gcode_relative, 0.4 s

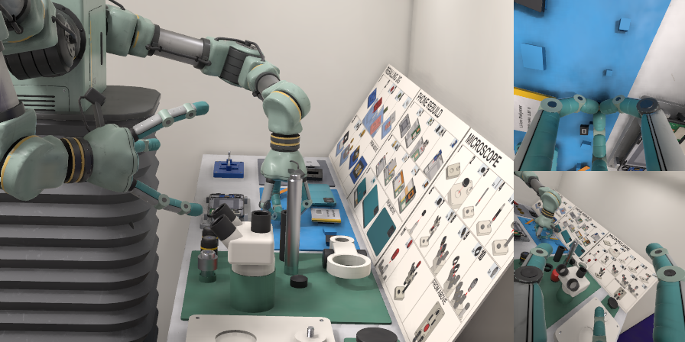R 284 -424 1028, 82 57 -7, 57 -82 3, 142, tips 0 -82 147, 71 41 147, -71 41 147. L 465 73 776, -1 0 -100, -72 -70 1, 4, tips 0 10 132, 9 -5 132, -9 -5 132. Base. Camera 348 -1605 1313, 4 97 -25, 100 -3 3

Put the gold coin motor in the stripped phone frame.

T2 G91 G1 X0.1 Y-0.3 Z11.3 A0.0 B0.0 C0.0 S0.0
